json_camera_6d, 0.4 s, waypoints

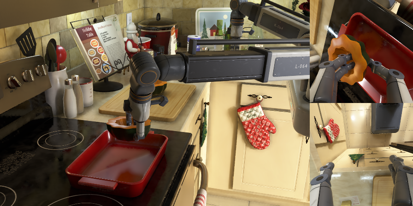R 398 -240 1834, 0 94 34, -27 32 -91, 126, tips 0 -75 146, 12 74 147, -12 74 147. L -59 85 1089, -14 70 71, 26 71 -65, 25, tips 0 20 144, 12 -23 146, -12 -20 146. Camera 1477, 0 -94 -34
{"right": {"position": [0.398, -0.240, 1.834], "rotation": [0.962, 0.095, -0.258, -0.275, 0.325, -0.905], "gripper": 0.126, "thumb": [0.000, -0.075, 0.146], "index": [0.012, 0.074, 0.147], "middle": [-0.012, 0.074, 0.147]}, "left": {"position": [-0.059, 0.085, 1.089], "rotation": [0.956, -0.094, 0.278, 0.260, 0.712, -0.652], "gripper": 0.025, "thumb": [0.000, 0.020, 0.144], "index": [0.012, -0.023, 0.146], "middle": [-0.012, -0.020, 0.146]}}

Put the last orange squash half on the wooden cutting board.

{"right": {"position": [0.399, -0.240, 1.834], "rotation": [0.962, 0.095, -0.257, -0.274, 0.324, -0.905], "gripper": 0.126, "thumb": [0.000, -0.075, 0.146], "index": [0.012, 0.074, 0.147], "middle": [-0.012, 0.074, 0.147]}, "left": {"position": [-0.059, 0.075, 1.085], "rotation": [0.956, -0.094, 0.278, 0.259, 0.716, -0.649], "gripper": 0.011, "thumb": [0.000, -0.006, 0.132], "index": [0.012, 0.002, 0.136], "middle": [-0.012, 0.002, 0.137]}}
